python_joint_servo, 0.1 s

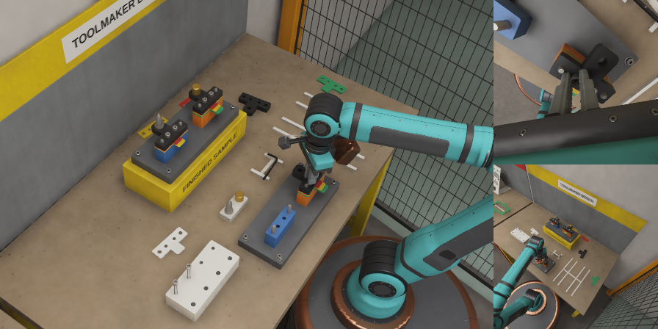R joints -8 -32 125 0 87 147, 331 39 106, 0 0 -100, 66 -75 0, 12. Camera 147 1043 1292, 22 -62 -76, -91 -41 7
arm.servo_j([-0.145, -0.558, 2.190, -0.004, 1.513, 2.571])
arm.gripper.move(0.012)

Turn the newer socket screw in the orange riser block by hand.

arm.servo_j([-0.147, -0.558, 2.189, -0.004, 1.514, 2.572])
arm.gripper.move(0.026)
